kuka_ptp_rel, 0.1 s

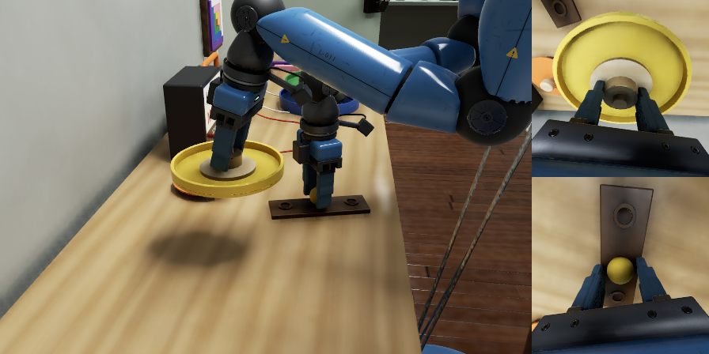R joints -35 0 89 0 -89 0, 368 -14 32, 0 -1 -100, -58 81 0, 46. L joints -11 2 111 -1 -98 6, 489 143 172, 26 -3 -97, 8 100 -1, 46. Torso joints 796. Base. Camera 239 837 495, 23 -87 -44, -97 -25 -1

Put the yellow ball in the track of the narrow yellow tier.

R: GRIP(27.0)
L: GRIP(35.7)
